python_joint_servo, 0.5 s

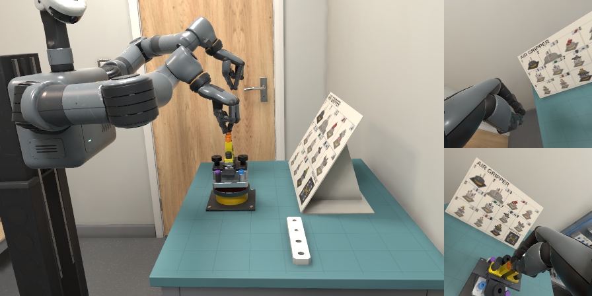R joints 84 48 -68 127 57 -101 104, 501 6 222, 4 1 -100, 98 -18 4, 0, tips 15 39 124, 24 49 124, 6 44 72, -13 40 64. L joints 89 104 -69 134 80 -79 73, 509 294 305, 1 0 -100, -94 -34 -1, 0, tips 13 -39 122, 24 -48 124, 6 -44 69, -13 -41 61. Torso joints 633. Base. Camera 585 -1019 467, -10 95 -28, 99 8 -6
right.servo_j([1.465, 0.833, -1.190, 2.221, 0.998, -1.757, 1.807])
right.gripper.move(0.000)
right.move_thumb(0.015, 0.039, 0.124)
right.move_index(0.024, 0.049, 0.124)
right.move_middle(0.006, 0.044, 0.072)
right.move_ring(-0.013, 0.040, 0.064)
left.servo_j([1.556, 1.818, -1.198, 2.343, 1.400, -1.386, 1.281])
left.gripper.move(0.000)
left.move_thumb(0.013, -0.039, 0.122)
left.move_index(0.024, -0.048, 0.124)
left.move_middle(0.006, -0.044, 0.069)
left.move_ring(-0.013, -0.041, 0.061)
torso.move(0.633)
base.move(0.000, 0.000, 0.000)

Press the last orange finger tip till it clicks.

right.servo_j([1.465, 0.831, -1.188, 2.216, 1.002, -1.757, 1.802])
right.move_thumb(0.018, 0.055, 0.119)
right.move_index(0.023, 0.034, 0.118)
right.move_middle(0.006, 0.044, 0.068)
right.move_ring(-0.013, 0.041, 0.060)
left.servo_j([1.556, 1.813, -1.198, 2.336, 1.401, -1.387, 1.278])
left.move_thumb(0.014, -0.041, 0.122)
left.move_index(0.024, -0.050, 0.124)
left.move_middle(0.006, -0.044, 0.070)
left.move_ring(-0.013, -0.041, 0.062)
